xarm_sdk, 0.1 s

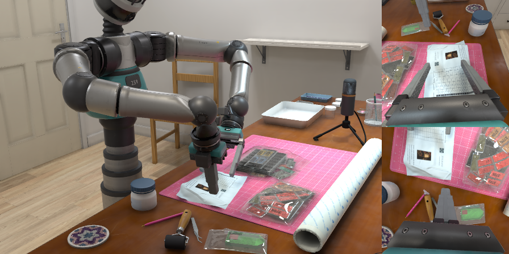R 475 -166 75, -5 27 -96, 99 16 0, 0. L 399 -19 54, 13 -77 -62, -99 -17 0, 80. Camera 984 -990 549, -54 78 -31, 83 56 -3
right.set_servo_cartesian([475.5, -165.8, 74.9, -179.8, -16.1, 99.1])
right.set_gripper_position(0)
left.set_servo_cartesian([398.6, -18.8, 54.4, -179.6, -51.8, -80.7])
left.set_gripper_position(850)

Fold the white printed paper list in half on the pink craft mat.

right.set_servo_cartesian([475.6, -165.7, 70.9, -179.5, -15.5, 99.1])
right.set_gripper_position(3)
left.set_servo_cartesian([398.6, -18.8, 51.4, -179.5, -51.8, -80.7])
